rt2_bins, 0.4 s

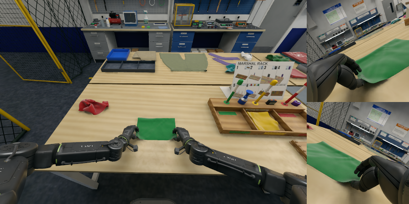R 463 -126 24, 33 30 -89, 94 -2 34, 19, tips 12 23 105, 18 55 105, 3 55 105, -10 55 102, -23 57 92. L 476 98 25, 32 -31 -89, -94 1 -34, 19, tips 13 -23 105, 18 -55 106, 3 -55 105, -11 -55 102, -23 -57 92. Base. Head 0 45. Camera 135 0 635, 71 0 -71, 0 -100 0

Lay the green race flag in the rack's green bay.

0 122 110 129 128 128 129 193 128 128 128 128 128 128 128 128 128 128 128 128 128 128 128 122 144 129 128 128 127 188 128 128 128 128 127 128 128 127 128 128 127 128 128 127 128 128 128 128 128 128
